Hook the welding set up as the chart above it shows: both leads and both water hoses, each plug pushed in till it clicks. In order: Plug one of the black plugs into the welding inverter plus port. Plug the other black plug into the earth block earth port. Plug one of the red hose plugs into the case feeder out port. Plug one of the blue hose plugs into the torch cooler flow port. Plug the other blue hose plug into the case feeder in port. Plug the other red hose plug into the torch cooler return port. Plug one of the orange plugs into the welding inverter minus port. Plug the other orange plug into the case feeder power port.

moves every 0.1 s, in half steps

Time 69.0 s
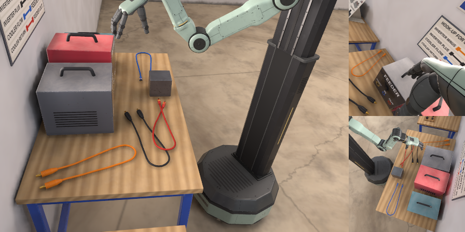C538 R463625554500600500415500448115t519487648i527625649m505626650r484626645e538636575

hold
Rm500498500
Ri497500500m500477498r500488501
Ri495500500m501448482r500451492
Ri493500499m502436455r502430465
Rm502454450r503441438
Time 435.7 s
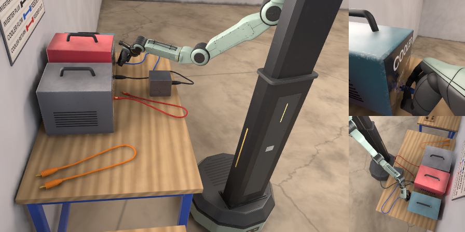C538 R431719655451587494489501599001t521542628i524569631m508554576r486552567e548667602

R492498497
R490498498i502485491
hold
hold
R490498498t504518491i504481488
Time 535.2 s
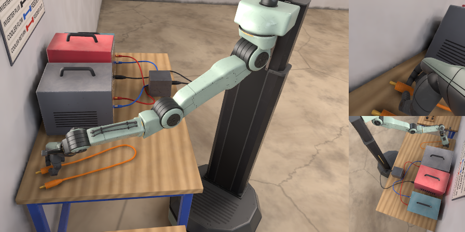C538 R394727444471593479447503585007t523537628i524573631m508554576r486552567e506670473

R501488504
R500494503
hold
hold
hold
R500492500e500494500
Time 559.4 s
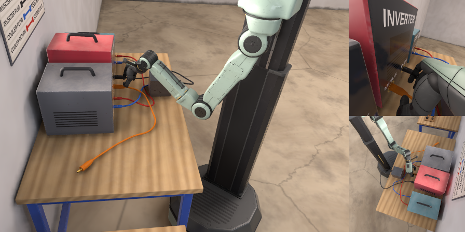C538 R449708584458591493482500598024t522526629i522586631m508553589r487548580e551701530

R537470439499496498500
R537482423499496498500
R535490412500496497500
R532494409500496497500
R528498413499494498500
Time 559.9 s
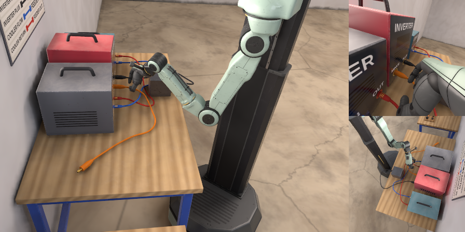C538 R459702563459591492480499598024t522526629i522586631m508553589r487548580e559705522

R525504413497490497500
R521506411499488496500
R518506411500490497500
R514508409499490498500
R510508410499488498500
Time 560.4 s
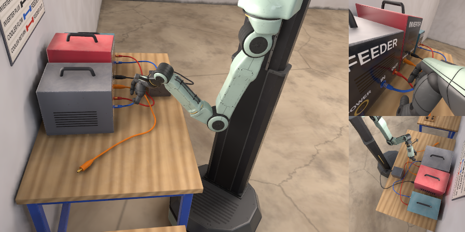C538 R465703538461592489471499596024t522526629i522586631m508553589r487548580e567707516

R504508410499488498500
R500508411499488498500i500499500
R497508410499486498500t500501500
R495510409499480498500t500502500i500498500
R493512409499478498500t500503499i500497499r500500499
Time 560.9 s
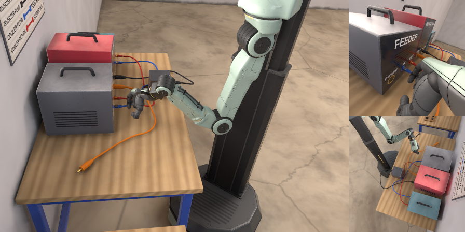C538 R465705513464592485458499591023t522527629i522585631m508553589r487548580e568707512

R490512408499478498500t500501500i500498500r500501500
R485512410499478498500t500501499i500498499r500500499
R480514412499476498500t501504499i501495498m500500497r500500497
R473518420499476498500t500502500i500499500m500500501r500499500
R469518427499478498500t500503500i500497500m500499500r500500501
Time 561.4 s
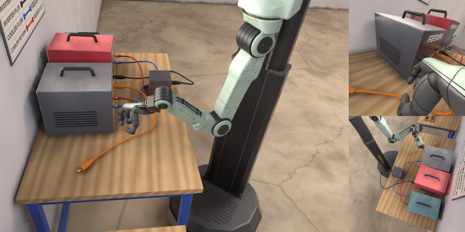C538 R461710488470593478440500580016t523531628i523580629m508553588r487548578e565706507

R461518433499480498500t500499501i500503501m500500502
R454520437497480500500
R448524439497480500500
R442524442498480501500
R438526443498480501500
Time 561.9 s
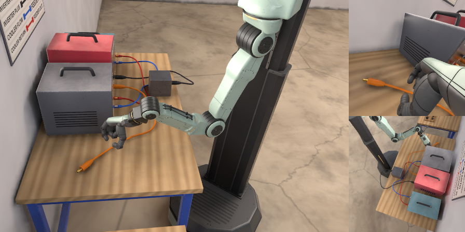C538 R448716470476593472426501567019t522530629i523583630m508553590r487548579e556703502

R433526444497482500500
R434526448497484500500
R438524456498484501500
R450518469498488501500
R463512479498492501500
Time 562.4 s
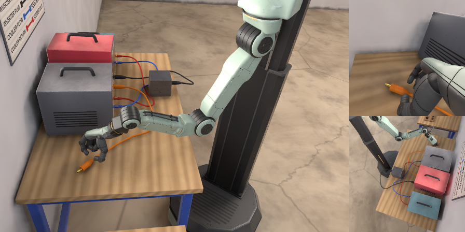C538 R431723457481593468417502555019t522530629i523583630m508553590r487548579e543697496

R479506491
hold
R498498501
hold
R500500500
hold
R500502500
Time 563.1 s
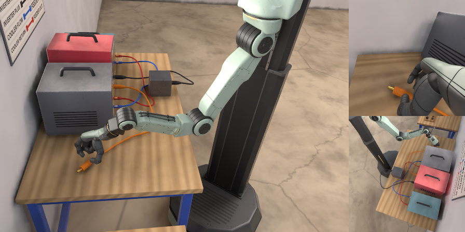C538 R429723456481593467416502554019t522530629i523583630m508553590r487548579e542697496

R500506497
R500510494
R500510494
R500508494
R500508497
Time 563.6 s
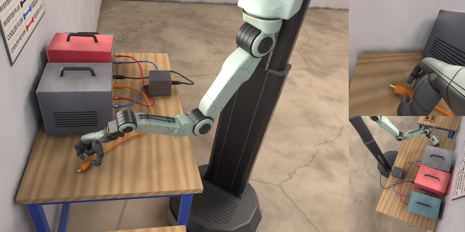C538 R429726455481593467416502554019t522530629i523583630m508553590r487548579e542697496

R499510498501498502500
R500512497
R500512497500500500500
R499510498
R500510500
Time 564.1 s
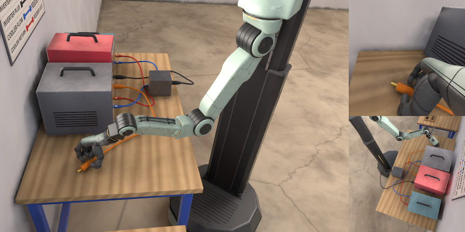C538 R428728454481593468415501553019t522530629i523583630m508553590r487548579e542697496

R500510500
R500508500
R501506502
R503504500
R502502499
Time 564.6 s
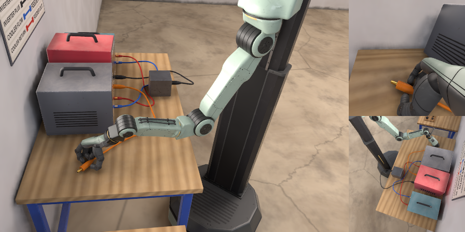C538 R428731454481593468415501553019t522530629i523583630m508553590r487548579e543697496

R500502500
hold
hold
hold
hold
R500498503t500501500i500499500
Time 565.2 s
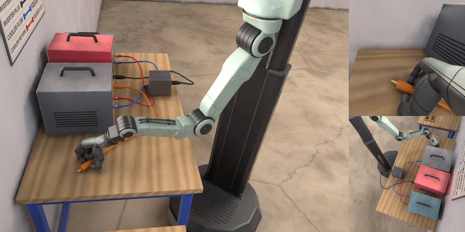C538 R428731454481593468415501553019t522530629i523583630m508553590r487548579e543697496

R500498506t500504500i500496500
R498498504t500502500i500498500m500500499
Rm500499500
R500500500t500498500i500499500
Rt500501499i500497499m500500499r500500499
Rt500501500i500499500m500501500r500500501
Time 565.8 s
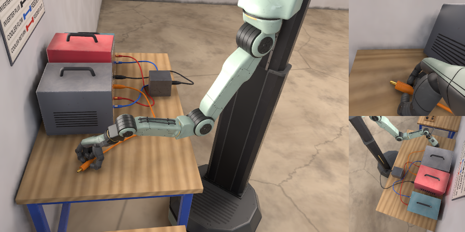C538 R428731455481593468415501553014t522532628i523579630m508552589r487548579e543697496

Rt500501500r500500501
Rt500503499i500497499m500500499r500500499
Rt500502500i500498500m500500501r500500499
Rt500504501i501496501r500499500
Rt500503501i500496501r500500501
Rt500503500
Rt500502500i500501500
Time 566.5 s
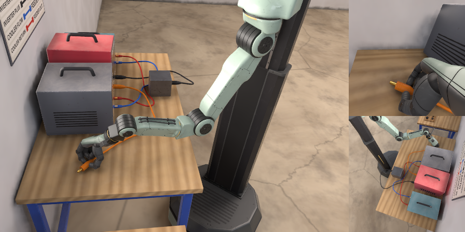C538 R428730455481593468415501553007t523537629i524575631m508553590r487548580e543697496

Rt500499499i500499499
Rt500501498i501496498m500500498r500500498
Rt500503498i501493498m500499496r500500496
Rt500505498i501494498
Rt501506498i501494498m500500496r500500496
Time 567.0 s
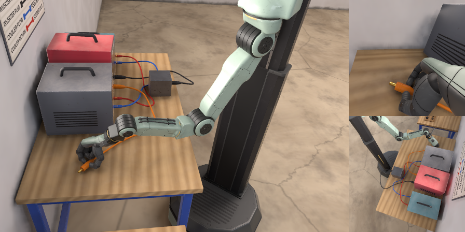C538 R428731455481593468415501553006t522537628i524573630m508552586r487548576e543697496

Rm500500496r500500497
Rm500500496r500500497
Rt500504499i500495498m500500496r500501497
Rt500503499i500496498m500500496r500501497
Rt500504499i501495498m500500496r500501497
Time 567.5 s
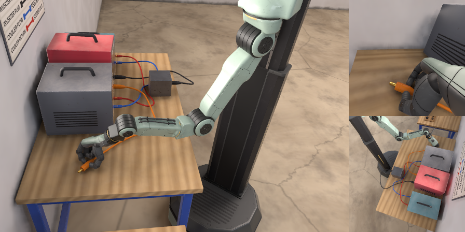C538 R428730455481593468415501553006t522537628i524573630m508552580r487549571e543697496

R500500500m500500497r500501497
R500496500m500501497
R500490500t501505498r500501498
R501484502m500501499r500502499
R503482503
